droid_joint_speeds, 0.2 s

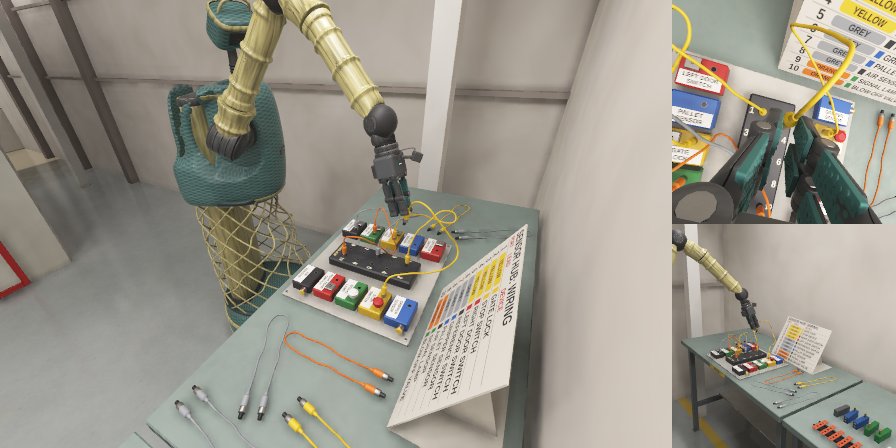R joints 150 3 -30 108 11 -24 -12, 709 -555 1093, 26 -27 -93, -40 -91 15, 14. Torso joints 636. Base. Camera 675 -1313 1510, -16 84 -52, 99 16 -5

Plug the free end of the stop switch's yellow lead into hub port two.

[0.07, 0.60, 0.17, 0.35, -0.34, 1.04, -0.62, 1.00, 0.000, 0.000, 0.000, 0.00]
